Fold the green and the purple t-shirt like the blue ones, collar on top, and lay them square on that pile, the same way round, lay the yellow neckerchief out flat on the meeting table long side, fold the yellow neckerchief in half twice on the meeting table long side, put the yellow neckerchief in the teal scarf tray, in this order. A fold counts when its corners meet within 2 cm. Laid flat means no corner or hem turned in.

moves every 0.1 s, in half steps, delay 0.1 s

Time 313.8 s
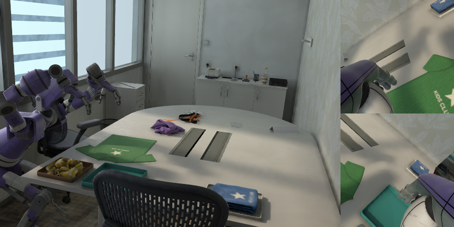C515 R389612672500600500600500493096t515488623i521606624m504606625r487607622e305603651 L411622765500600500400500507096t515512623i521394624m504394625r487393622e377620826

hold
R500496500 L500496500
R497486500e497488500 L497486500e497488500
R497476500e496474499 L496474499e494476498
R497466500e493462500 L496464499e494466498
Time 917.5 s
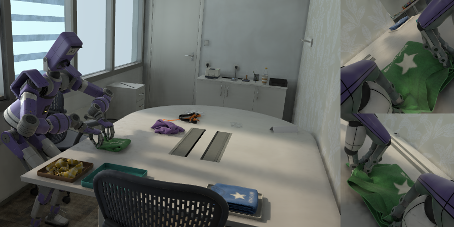C515 R396688755524597506594476524002t515537625i522552626m504555625r488547622e319640684 L406687785520597486420525554002t515465626i521448626m504448627r487453621e384638881

Li499523489m501513493
R498504499500500500500 L500504503
R498498499 L503498502
R501488498501502498500 L503490502500500497500
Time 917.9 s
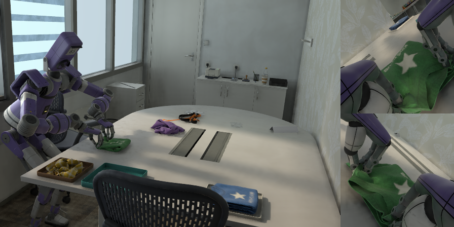C515 R396688755524597506594475524002t515537625i522552626m503555625r488547622e319640684 L406687785520597486420525554000t514463625i521448626m501449626r487453621e384638881

R502478497501502496500 L503482502498500496500
R502472497502500494500 L503476500496500495500
R504470498503500492500e497484493 L504472498496500492500
R504472501503500490500 L506470499494500491500
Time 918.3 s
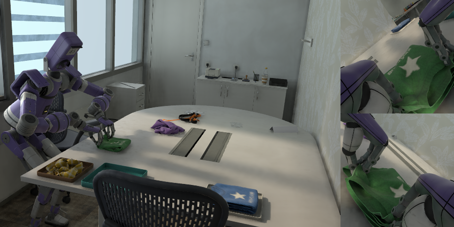C515 R396683754527596507593472523000t515537625i522552626m503552625r488547622e318638683 L407684785523596484420528554000t514463625i521448626m501449626r487453621e384637882

R506472499503500490500 L507472497494500491500
R505476496501500491500 L507476497494500491500
R505480496501500491500 L506478499495500494500
R504486498 L504486501498500496500
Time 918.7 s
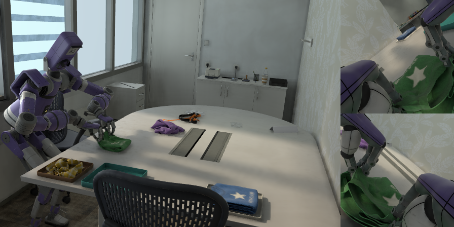C515 R398678754533594508591466523000t515537625i522552626m503552625r488547622e317636682 L408678784528594481422534553000t515463625i521448626m501449626r487453621e383636883

R503494500501500498500
hold
hold
hold
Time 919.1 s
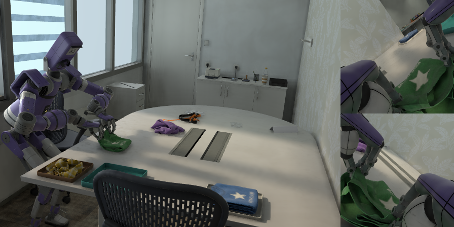C515 R398675754536593509590463522000t515538625i522552626m503552625r488547622e316636681 L409676784531593479423537552000t515463625i521448626m501449626r487453621e383636883

hold
R504488498500500497500 L506488499497498498500
R511476495502500494500 L511476498496498495500
R519464491504500491500 L518466498496498492500e507486500
R524456490503502490500 L525460496494498491500e508484499
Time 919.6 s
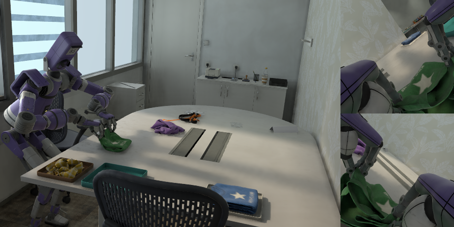C515 R400673753538592509589461522000t515538625i522552626m503552625r488547622e316635681 L411673784533592478423539551000t515463625i521448626m501449626r487453621e383635883

R527454490501502488500 L526458494493496490500e508486499
R527456490504502488500 L528456495494496488500
R530460489504502488500 L529456494494496488500
R532462489503502490500 L532458493494496491500
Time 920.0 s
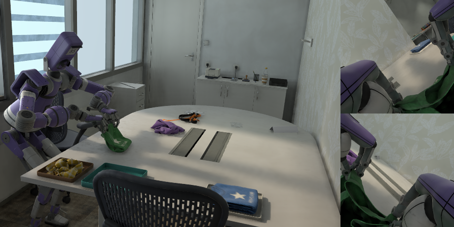C515 R406662751547588511585452520000t515538625i522551626m503551624r488547622e317633680 L418662783541587475426549546000t515463625i521448626m501449626r487453621e385632883

R537462489501502491500 L536462494495496494500
R540464489501500491500 L540464492496496492500
R541466487501500491500e517484500 L540464492496496492500
R541464487501502491500 L541462490496496492500
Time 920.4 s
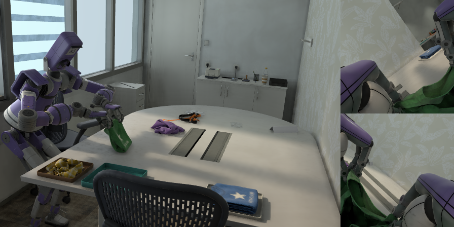C515 R415653748553584512582446519000t515538625i522552626m503551624r488547622e320631680 L426654781547584473428554542000t515463625i521448626m501449626r487453621e387630881

R537462489503502492500 L537462489496496492500e515482486
R535460488503502492500 L531462490496496492500
R532458489503502490500 L530458492496496492500
R529456491503502490500 L527454492494496491500
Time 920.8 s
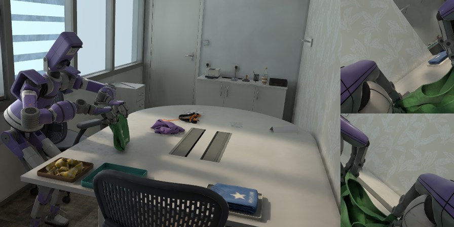C515 R423645746558580512579441516000t515539625i522552626m503551624r488547622e324628681 L434645779552580472429560538000t515463625i521448626m501449626r487453621e390626878

R527454490503502490500 L525454493494496491500
R526454491501500491500 L521454495497496490500
R519462494500500493500 L517460497497496493500
R514468498500502493500 L514470498496496495500
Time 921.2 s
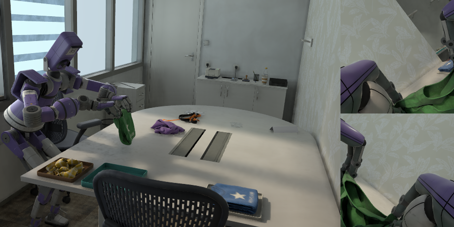C515 R429636744563577513575436515000t515539625i522552626m503551624r488547622e327626681 L439636777558576471432565535000t515463625i521448626m501449626r487453621e392624876

R508484499501502496500 L507484497
R503496500 L501494498
hold
L500500500
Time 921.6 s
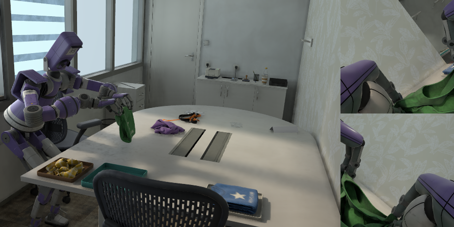C515 R431632743566574513573433514000t515539625i522552626m503551624r488547622e328625681 L441632777560574471433567532000t515463625i521448626m501449626r487453621e393623875

Le502492501
hold
hold
hold
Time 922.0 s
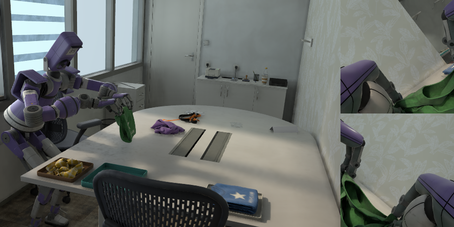C515 R431632743566574513573433514000t515539625i522552626m503551624r488547622e328626681 L441632777560574471433567532000t515463625i521448626m501449626r487453621e393622875

hold
hold
hold
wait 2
R506496509500502500500 L510498507
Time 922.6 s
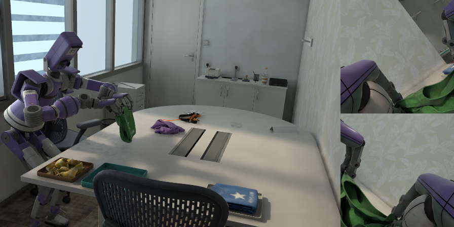C515 R431632743566574513573433514000t515539625i522552626m503551624r488547622e328626681 L441632777560574470433567532000t515463625i521448626m501449626r487453621e393622875

R513494516501504498500e524502512 L520494514500502497500
R520490527500508497500e535506520 L528490522
R523488533500510497500e545512530 L535488527498502496500
R526488536501512496500e547514534 L538488529498502496500
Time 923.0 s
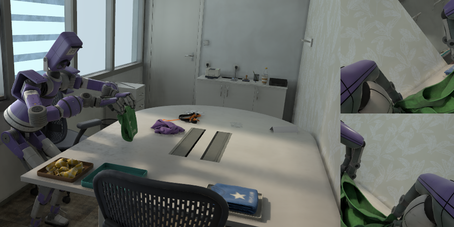C515 R434630748567574510573432511000t515539624i522552626m503551624r488547622e333626684 L445631780561573470434568533000t515463625i521448626m501449626r487453621e392621878

R527490534501512496500 L538490529498502496500
R529490535501512496500 L538490529498502496500
R527488534499510494500 L538492529498504496500
R525488535498510496500 L539490528
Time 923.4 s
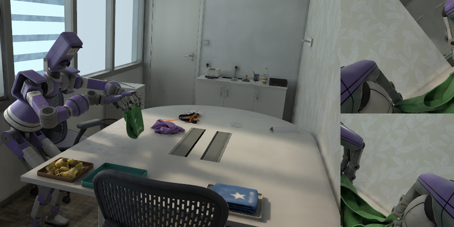C515 R440628755570571504571430504000t514539624i522552626m503551624r488547622e344629692 L454628786562571467437570533000t515463625i521448626m501449626r487453621e389620883

R525488535500512497500 L539490528498502496500
R526490536501512496500 L539490528498502496500
R528492537501510496500 L538492529498502496500
R528492537499510494500e536498545 L537490531498502496500
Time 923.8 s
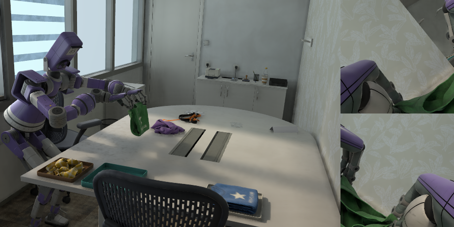C515 R446626763572569498569428499000t514539624i522552626m503551624r488547622e353631702 L463626792563569465439572533000t515463625i521448626m501449626r487453621e388618886

R525490535499510494500 L538490529498502496500
R520492527500510497500 L533490523
R516494519501508498500 L523492516498502499500e499488504
R509496511 L511496508
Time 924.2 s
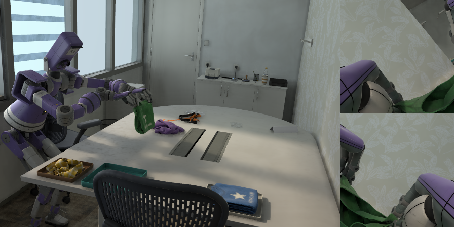C515 R452624769573568493567426494000t514539624i522551626m503551624r488547622e360631711 L470624798564568464441574533000t515463625i521448626m501449626r487453621e386617888

R502498504
hold
hold
hold
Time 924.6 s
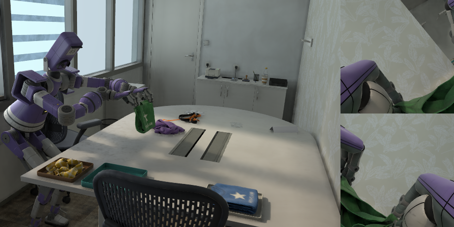C515 R452623770574567492567426493000t514539624i522551626m503552624r488547622e361631713 L471624799564567463442574533000t515463625i521448626m501449626r487453621e386616888

hold
L500498500
R500490500e494518513 L500488500501500498500e498510496
R500474500498500499500e487534532 L500474500e496516492
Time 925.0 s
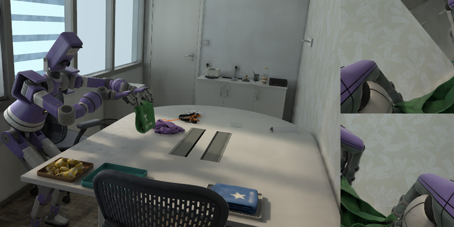C515 R452623770574567492567426493000t514539624i522551626m503552624r488547622e361631713 L471623799564567463442574533000t515463625i521448626m501449626r487453621e386616888

R498460499e483532544 L500460500e494510488
R498450499e484520550 L498448499498500499500e496502485
R501446498501500498500e488506548 L500446500e496494485
R501456498e488494538 L500456500e495488487
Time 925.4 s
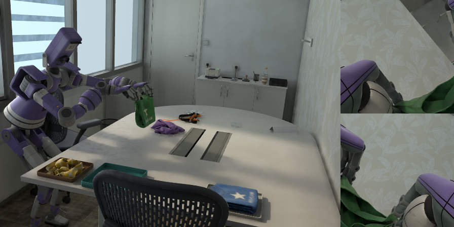C515 R452613770574567492567426493000t514539624i522551626m503552624r488546622e359636722 L471613798565567463442575533000t515463625i521448626m501449626r487453621e385618886

R500456500e487486535 L500456500e495484487
R499458502e487482535 L500458500e495482487
R499460502e487482535 L500460500e493482485
R500462500e485482538 L500462500e493484485
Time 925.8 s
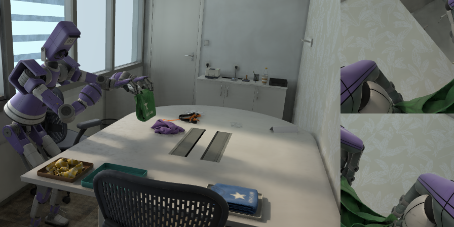C515 R452603770574567493566425493000t514539624i522551626m503552624r488546622e356634730 L471604799565566463442575533000t515463625i521448626m501449626r487453621e384614883

R500468500e482484543 L500468497e491488481
R500482500e476488544 L501482498e487494481
R502496501e481500541 L502498501502500501500e490508483
R502504501e493506524 Le495512489
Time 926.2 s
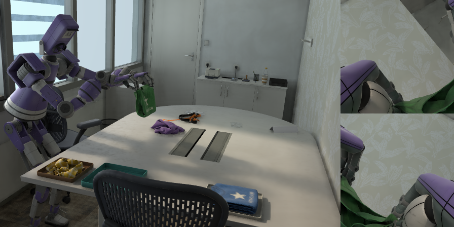C515 R452598770574567493566426493000t514539624i522551626m503552624r488546622e352630739 L471598798565567463442575533000t515463625i521448626m501449626r487453621e382611879

R500504500e500506507 L500504500
R498494499500500500500e503498502
hold
hold
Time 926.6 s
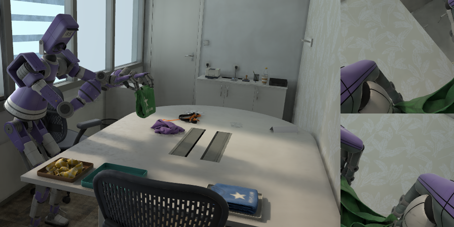C515 R452598769574567493567426493000t514539624i522551626m503552624r488546622e351631742 L471599799564567463442574534000t515463625i521448626m501449626r487453621e382613878

hold
hold
hold
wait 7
Re503496492
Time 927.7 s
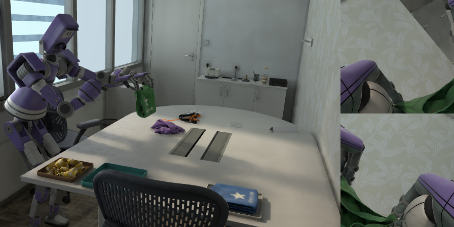C515 R452598770574567493567426493000t514539624i522551626m503552624r488546622e351631742 L471599798564567463442574534000t515463625i521448626m501449626r487453621e382613878

Re509480460
R502498501e518460429
Re519446421
Re518440427
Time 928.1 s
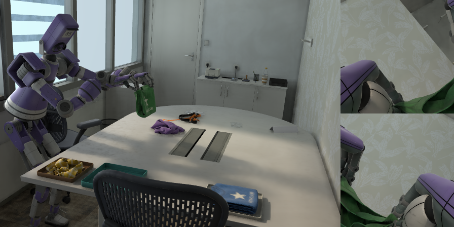C515 R453598770574567492566426493000t514539624i522551626m503552624r488546622e353627734 L471599799564567463442574534000t515463625i521448626m501449626r487453621e382613878

Re516432433
R498500499e516426440
Re514420449
Re513418458
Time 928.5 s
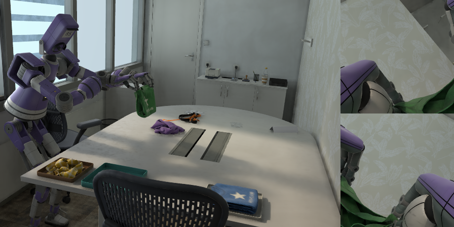C515 R453598770574567492566426493000t514539624i522551626m503552624r488546622e356612720 L471599799564567463442574534000t515463625i521448626m501449626r487453621e382613878

Re513414465
Re511414474
Re509416484
R499498502e505412489
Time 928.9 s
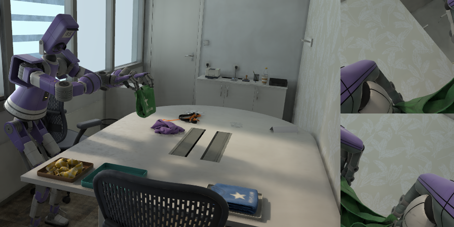C515 R453598770574567492566426493000t514539624i522551626m503551624r488546622e359594712 L471599798564567463442574534000t515463625i521448626m501449626r487453621e382613878

Re506408499
Re502410504
Re502416514
R500500500e501442513
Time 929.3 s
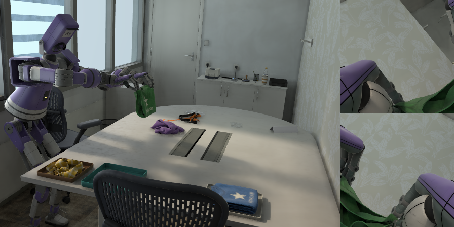C515 R453598770574567493566425493000t514539624i522551626m503551624r488546622e360575711 L471599798564567463442574534000t515463625i521448626m501449626r487453621e382613878

Re500472507
hold
hold
R500498500
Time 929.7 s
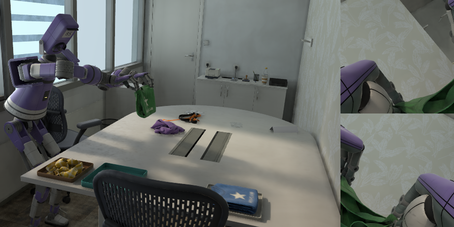C515 R453598770574567493567426493000t514539624i522551626m503551624r488546622e360567713 L471599798564567463442574534000t515463625i521448626m501449626r487453621e382613878

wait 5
B501499500
B501497500
B500495500
B500494500
